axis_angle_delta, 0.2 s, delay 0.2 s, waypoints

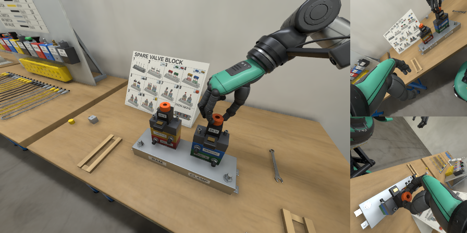R 407 -153 227, 0 0 -100, 4 100 0, 23, tips 14 29 124, 23 66 125, 6 68 125, -10 43 56, -22 41 51. L 269 329 303, -1 0 -100, -86 50 1, 55, tips 15 -12 124, 24 -81 125, 6 -82 126, -9 -40 66, -22 -39 59. Base. Camera 183 -11 429, 76 -10 -65, -11 -99 2

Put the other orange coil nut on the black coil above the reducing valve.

right position: -0.1 0.5 0.0; rotation: -0.01 -0.01 -1.00 51.3; gripper: 0.9; thumb: 0.4 2.7 -1.0; index: -0.2 -1.3 -0.4; middle: -0.1 -1.2 -0.5; ring: 0.0 0.0 0.0; little: 0.0 0.0 0.1
left position: 0.1 0.0 0.0; rotation: -0.14 -0.83 -0.54 0.4; gripper: 5.5; thumb: 0.0 0.0 0.0; index: 0.0 -0.1 0.0; middle: 0.0 -0.1 0.0; ring: 0.0 0.0 -0.1; little: 0.0 0.0 0.0
base: 0.0 0.0 0.0
